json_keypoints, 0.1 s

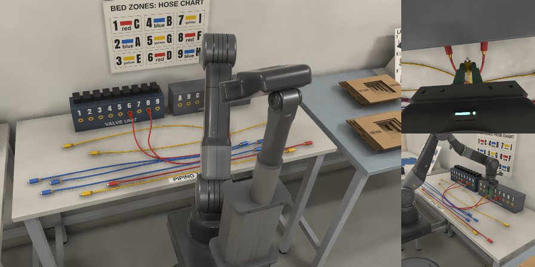R 570 -219 79, 0 0 -100, -2 -100 0, 15. Base. Camera -611 331 1006, 71 -28 -65, -33 -94 6
{"arm": {"points": [570.1, -218.4, 198.8, 569.9, -201.4, 78.7, 569.3, -236.1, 78.8]}, "base": [0.0, 0.0, 0.000]}

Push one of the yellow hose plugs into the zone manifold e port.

{"arm": {"points": [588.0, -218.3, 188.2, 587.7, -208.4, 68.2, 587.5, -228.4, 68.2]}, "base": [0.2, 0.0, 0.000]}
